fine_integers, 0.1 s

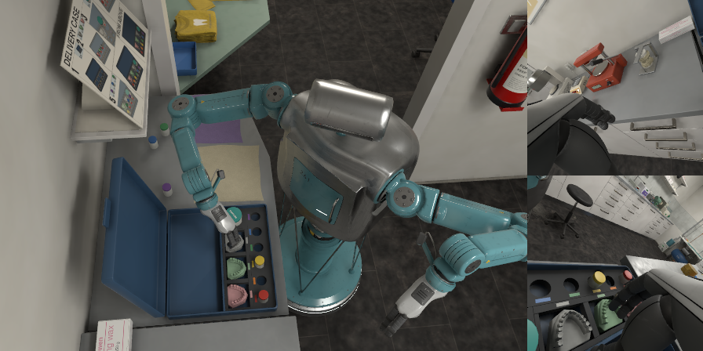R 419 -106 105, 1 2 -100, 9 100 2, 50, tips 15 14 125, 21 79 126, 4 79 125. L 329 416 339, 0 0 -100, -100 0 0, 96, tips 15 12 123, 21 -106 124, 4 -106 125. Base. Camera 827 399 1454, -40 -36 -84, -71 70 4
41901,-10597,10507,1468,31298,377,4980,1514,1435,12471,2128,7923,12564,375,7908,12530,32938,41557,33897,22206,-22211,25,9600,1512,1197,12310,2121,-10564,12425,409,-10617,12530,0,0,0

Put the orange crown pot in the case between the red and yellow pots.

41347,-15081,10407,2298,31361,422,5005,1528,1405,12472,2125,7945,12565,379,7916,12526,32934,41550,33865,22214,-22213,3,9600,1512,1197,12310,2121,-10564,12425,409,-10617,12530,1,-3,0
